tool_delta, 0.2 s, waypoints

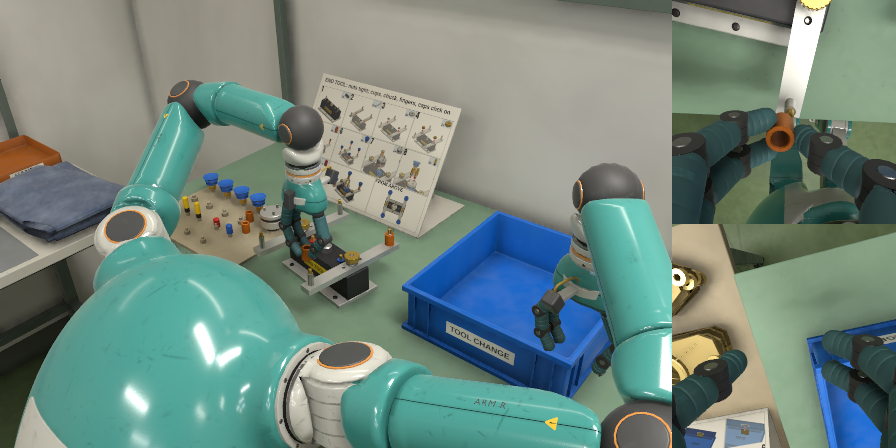R 292 591 626, 0 100 0, -61 0 79, 51, tips 0 -34 145, 12 34 147, -12 34 147. L -79 625 945, -3 100 3, 73 4 -68, 8, tips 0 13 145, 12 -13 146, -12 -11 146. Camera 774, -2 52 85, 100 4 0

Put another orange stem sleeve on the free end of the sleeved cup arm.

R500501500500500500501t500500500i500500500m500500500 L499503505499500500492t500490496i500508497m500506498
